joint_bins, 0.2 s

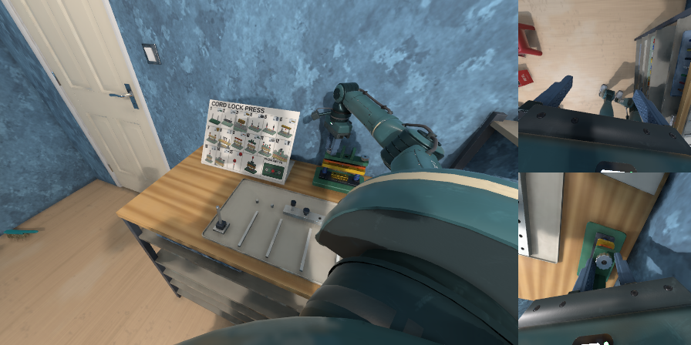R joints 48 74 -27 51 68 -99 -87, 379 -692 975, 0 0 -100, 83 -56 0, 35. L joints 97 75 -79 129 94 -99 63, 365 301 1076, 17 3 -98, 17 -99 0, 110. Torso joints 418. Base. Head -42 38. Camera 93 -58 1358, 58 -53 -62, -67 -74 0

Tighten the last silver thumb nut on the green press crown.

128 128 128 128 128 128 128 4 128 128 128 128 128 128 128 254 128 128 128 128 128 128
